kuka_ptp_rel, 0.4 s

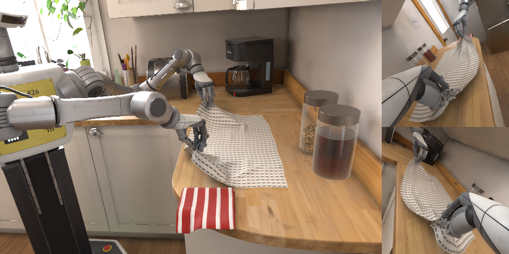R joints 101 2 -82 77 92 -31 7, 506 399 98, 0 20 -98, 0 98 20, 0, tips 19 52 130, 26 62 136, 6 59 135, -11 54 131. L joints -40 49 78 111 99 -92 -32, 187 719 99, 13 -3 -99, -98 17 -13, 0, tips 20 -56 129, 27 -66 136, 6 -60 135, -11 -56 131. Torso joints 693. Camera 1133 -75 492, -74 55 -38, 62 78 -7

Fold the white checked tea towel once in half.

R: PTP_REL {A1 1.41, A2 4.46, A3 1.57, A4 4.78, A5 -4.46, A6 3.75, A7 7.14}
R: SET_thumb({thumb_x 0.0, thumb_y 1.0, thumb_z -0.6})
L: PTP_REL {A1 -0.64, A2 1.94, A3 6.05, A4 0.94, A5 2.26, A6 0.35, A7 5.95}
SET_torso({t1 -1.1})
